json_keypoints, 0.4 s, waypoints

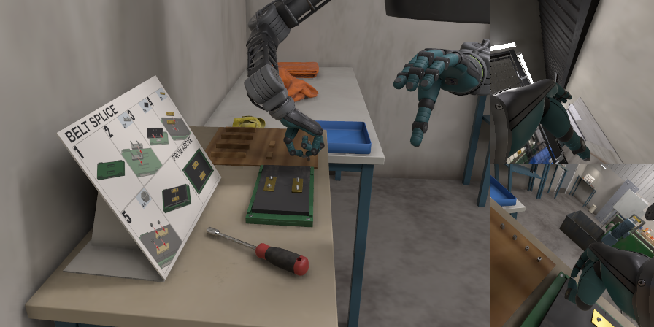R 359 -105 43, 1 1 -100, -85 52 -1, 0, tips 18 35 106, 19 56 108, 6 45 63, -10 43 56. L 538 324 299, 79 22 -57, -55 -15 -82, 96, tips 15 12 123, 21 -106 124, 4 -106 125, -13 -107 122. Base. Camera 1045 698 479, -49 -78 -39, -84 54 -2
{"right": {"points": [357.7, -105.9, 162.5, 367.3, -110.5, 42.6, 350.3, -100.0, 42.5], "thumb": [17.8, 35.1, 105.9], "index": [18.8, 55.7, 107.9], "middle": [6.1, 44.5, 63.2], "ring": [-9.9, 43.1, 55.8]}, "left": {"points": [443.7, 297.7, 367.8, 506.5, 315.7, 251.6, 570.5, 332.9, 346.8], "thumb": [15.0, 12.0, 123.1], "index": [21.1, -105.7, 124.2], "middle": [4.0, -106.2, 125.3], "ring": [-12.5, -106.9, 121.6]}, "base": [0.0, 0.0, 0.000]}

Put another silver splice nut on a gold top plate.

{"right": {"points": [403.2, -64.8, 170.1, 419.0, -60.7, 50.8, 399.0, -59.3, 49.9], "thumb": [17.7, 38.2, 104.6], "index": [19.2, 51.7, 105.6], "middle": [6.1, 44.6, 63.2], "ring": [-9.9, 43.1, 55.7]}, "left": {"points": [443.8, 298.0, 367.9, 506.6, 315.9, 251.7, 570.6, 333.1, 346.9], "thumb": [15.0, 11.9, 123.1], "index": [21.1, -105.6, 124.2]}, "base": [-0.1, -0.1, 0.000]}
